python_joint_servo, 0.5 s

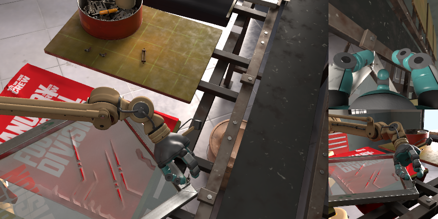R joints 24 78 95 -50 51 122, 828 -489 87, 34 -80 -50, -70 -57 44, 35, tips 0 -28 120, 24 14 120, -24 14 120. Torso joints 113. Camera 542 -850 1001, 27 52 -81, 92 -39 6
arm.servo_j([0.411, 1.353, 1.651, -0.874, 0.891, 2.130])
arm.gripper.move(0.035)
arm.move_thumb(0.000, -0.028, 0.120)
arm.move_index(0.024, 0.014, 0.120)
arm.move_middle(-0.024, 0.014, 0.120)
torso.move(0.113)

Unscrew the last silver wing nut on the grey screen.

arm.servo_j([0.413, 1.389, 1.690, -0.872, 0.889, 2.128])
